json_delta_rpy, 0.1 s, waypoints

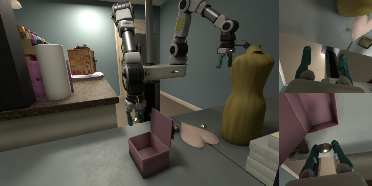R 449 -296 861, -8 0 -100, 9 -100 -1, 32. L 380 250 1045, 0 0 -100, 0 -100 0, 72. Camera 913 -434 1107, -91 31 -26, 34 94 -4

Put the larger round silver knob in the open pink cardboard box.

{"right": {"position": {"x": 32.8, "y": -3.8, "z": -3.3}, "rotation": {"roll": -0.1, "pitch": -2.1, "yaw": 0.3}, "grip": 0.02}, "left": {"position": {"x": 0.2, "y": 0.0, "z": -0.1}}}
